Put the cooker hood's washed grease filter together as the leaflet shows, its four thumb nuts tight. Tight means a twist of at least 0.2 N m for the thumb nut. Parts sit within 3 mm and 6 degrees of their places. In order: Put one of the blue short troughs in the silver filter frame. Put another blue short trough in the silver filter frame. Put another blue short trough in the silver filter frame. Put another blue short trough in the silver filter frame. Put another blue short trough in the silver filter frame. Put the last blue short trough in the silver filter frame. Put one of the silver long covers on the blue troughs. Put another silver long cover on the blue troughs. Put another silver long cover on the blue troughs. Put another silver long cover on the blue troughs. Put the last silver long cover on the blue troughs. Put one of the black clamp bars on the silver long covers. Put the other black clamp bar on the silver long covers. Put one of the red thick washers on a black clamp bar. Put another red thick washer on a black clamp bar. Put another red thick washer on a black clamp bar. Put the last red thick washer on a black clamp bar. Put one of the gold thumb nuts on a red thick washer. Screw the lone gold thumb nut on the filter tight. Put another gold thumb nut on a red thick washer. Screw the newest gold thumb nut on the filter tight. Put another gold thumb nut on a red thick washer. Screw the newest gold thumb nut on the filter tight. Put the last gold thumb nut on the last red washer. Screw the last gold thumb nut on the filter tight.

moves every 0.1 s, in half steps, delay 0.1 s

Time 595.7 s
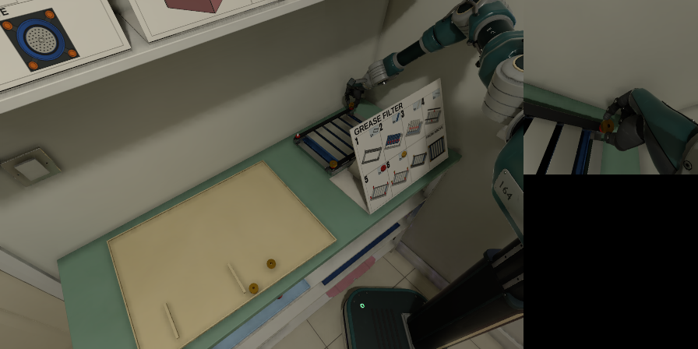C549 R583680506500600501468499595009t507529625i522561625m507544569r490541562l478541556e632572440

Rt510512496
hold
Rt502499499i498503500
Rt500496500i499506500
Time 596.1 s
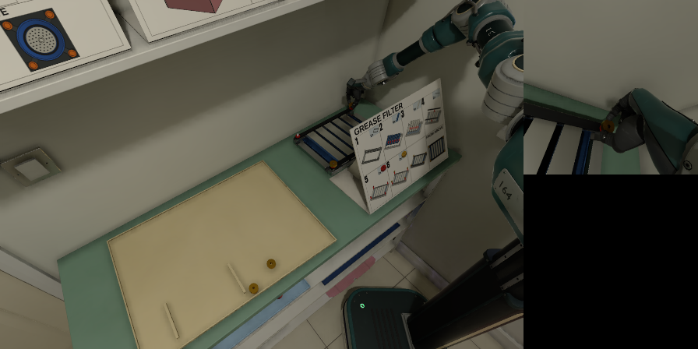C549 R583681506500600501468499595010t516528624i516563625m507544569r490541562l478541556e631572440

Rt498496500
Rt494498500i505503500
R500500496t488501500i511498500
Rt485506500i514494500
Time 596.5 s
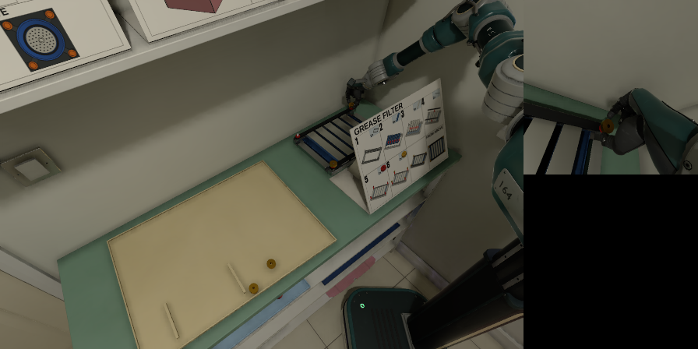C549 R583680506500600501468499595017t512525624i518568625m507544569r490541562l478541556e632572440

Rt489508500i511493500
Rt497509499i504492499
Rt505510499i497490498
Rt508512499i493488497
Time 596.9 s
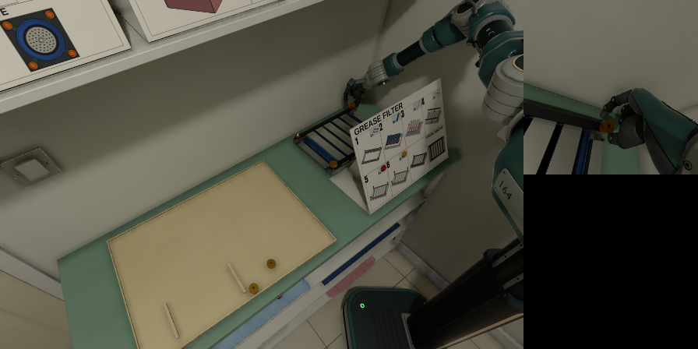C549 R583681506500600501468499595005t500532624i531560625m507544569r490541562l478541556e631572440

Rt510509499i495492498
hold
Rt510508499i496495498
Rt510508498i494495497
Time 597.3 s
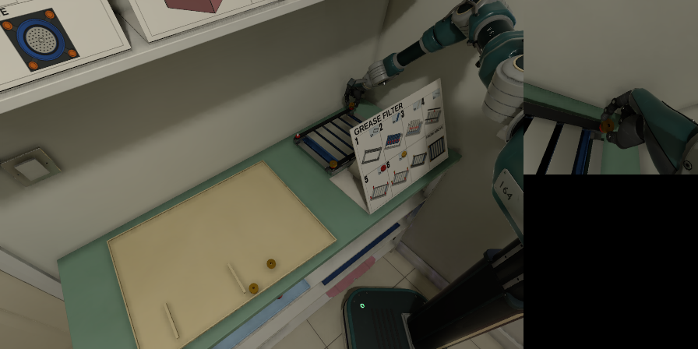C549 R583681506500600501468499595004t503532624i528557625m507544569r490541562l478541556e632572440

Rt511509497
Rt512510497i494494497
Rt511511497i494493497
Rt510512497
